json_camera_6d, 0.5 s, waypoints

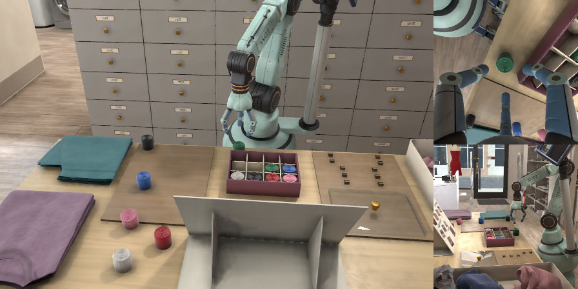R 81 -57 1448, 1 85 52, -12 52 -85, 68, tips 0 -42 146, 36 21 147, -36 21 147. Base. Camera 822, -1 -85 -52
{"arm": {"position": [0.081, -0.057, 1.448], "rotation": [0.993, 0.058, -0.105, -0.119, 0.517, -0.847], "gripper": 0.068, "thumb": [0.000, -0.042, 0.146], "index": [0.036, 0.021, 0.147], "middle": [-0.036, 0.021, 0.147]}, "base": [0.000, 0.000, 0.000]}

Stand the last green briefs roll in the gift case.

{"arm": {"position": [0.081, -0.024, 1.471], "rotation": [0.993, 0.058, -0.104, -0.119, 0.517, -0.848], "gripper": 0.067, "thumb": [0.000, -0.042, 0.147], "index": [0.036, 0.021, 0.147], "middle": [-0.036, 0.021, 0.147]}, "base": [0.000, 0.000, 0.000]}
